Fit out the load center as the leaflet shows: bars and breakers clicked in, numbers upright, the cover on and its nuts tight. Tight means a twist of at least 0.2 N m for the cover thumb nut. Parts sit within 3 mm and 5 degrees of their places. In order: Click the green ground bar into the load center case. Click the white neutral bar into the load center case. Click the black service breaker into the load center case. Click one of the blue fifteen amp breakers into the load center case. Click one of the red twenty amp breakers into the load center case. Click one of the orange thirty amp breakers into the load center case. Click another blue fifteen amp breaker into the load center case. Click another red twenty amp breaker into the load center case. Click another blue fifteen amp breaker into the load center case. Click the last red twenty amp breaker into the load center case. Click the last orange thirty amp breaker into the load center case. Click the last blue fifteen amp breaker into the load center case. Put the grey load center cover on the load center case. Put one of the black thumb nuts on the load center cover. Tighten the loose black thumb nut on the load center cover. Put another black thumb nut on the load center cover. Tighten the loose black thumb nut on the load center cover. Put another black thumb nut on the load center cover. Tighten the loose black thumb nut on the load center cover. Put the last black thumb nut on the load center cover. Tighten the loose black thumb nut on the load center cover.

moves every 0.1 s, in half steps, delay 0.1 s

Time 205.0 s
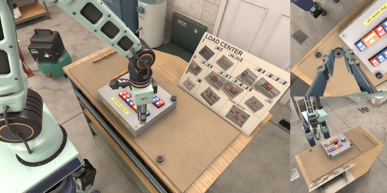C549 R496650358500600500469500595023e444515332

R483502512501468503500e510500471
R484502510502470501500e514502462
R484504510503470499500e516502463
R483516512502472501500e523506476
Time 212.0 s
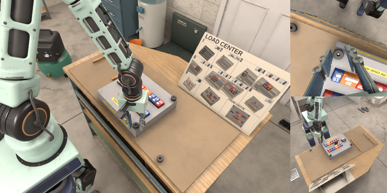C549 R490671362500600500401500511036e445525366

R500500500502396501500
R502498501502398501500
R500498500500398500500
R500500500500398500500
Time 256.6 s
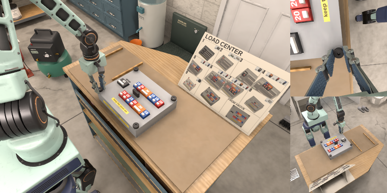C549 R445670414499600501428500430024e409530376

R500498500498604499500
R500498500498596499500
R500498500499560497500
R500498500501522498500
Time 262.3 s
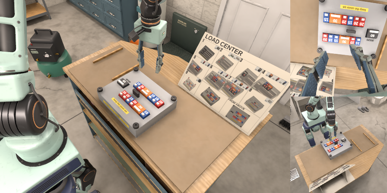C549 R505627403500600500411500545060e426529377

hold
hold
hold
hold
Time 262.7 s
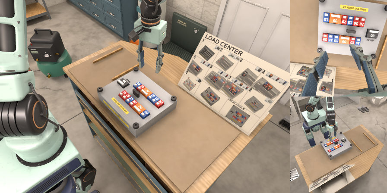C549 R505627403500600500411500545060e426529377

done
